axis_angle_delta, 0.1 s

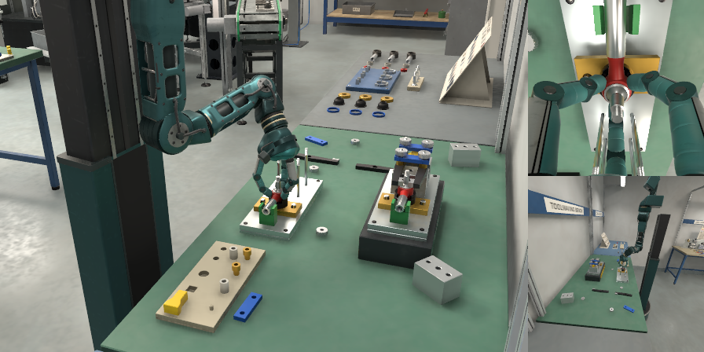R 218 195 74, 1 -4 -100, -93 36 -2, 27, tips 0 -21 151, 19 11 152, -19 11 152. Base. Camera 824 -875 699, -47 77 -43, 86 51 -2

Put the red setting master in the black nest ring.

position: 0.0 0.0 0.0; rotation: -0.98 -0.19 0.03 0.1; gripper: 1.4; thumb: 0.0 -0.1 0.0; index: 0.0 0.0 0.1; middle: 0.0 0.0 0.1
base: 0.0 0.0 0.0
